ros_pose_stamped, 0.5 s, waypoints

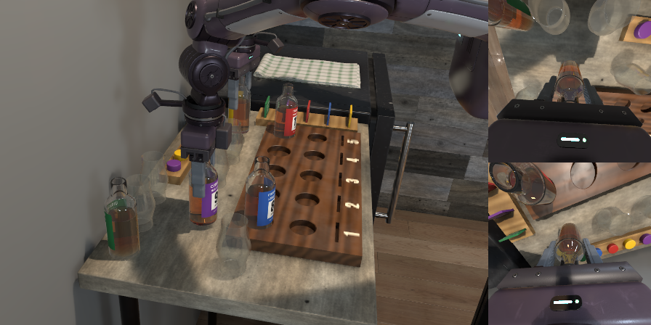R 557 -182 969, 0 0 -100, 26 97 0, 51. L 550 162 949, 0 0 -100, 0 -100 0, 50. Base. Camera 351 894 1414, 15 -86 -49, -98 -19 4
right_pose: {position: {x: 0.5574, y: -0.1821, z: 0.9689}, orientation: {x: -0.130, y: -0.991, z: 0.000, w: 0.002}}
right_gripper: {position: 0.0506}
left_pose: {position: {x: 0.5497, y: 0.1618, z: 0.9492}, orientation: {x: 1.000, y: -0.002, z: 0.001, w: 0.002}}
left_gripper: {position: 0.0505}
base: {forward: 0.0000, left: 0.0000, turn_left: 0.000}

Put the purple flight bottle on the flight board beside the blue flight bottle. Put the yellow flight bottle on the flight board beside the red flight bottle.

right_pose: {position: {x: 0.5511, y: -0.1772, z: 1.0041}, orientation: {x: -0.421, y: -0.907, z: -0.001, w: 0.003}}
right_gripper: {position: 0.0406}
left_pose: {position: {x: 0.5472, y: 0.1582, z: 0.9932}, orientation: {x: 1.000, y: -0.002, z: 0.002, w: 0.002}}
left_gripper: {position: 0.0405}
base: {forward: -0.0001, left: 0.0000, turn_left: 0.000}
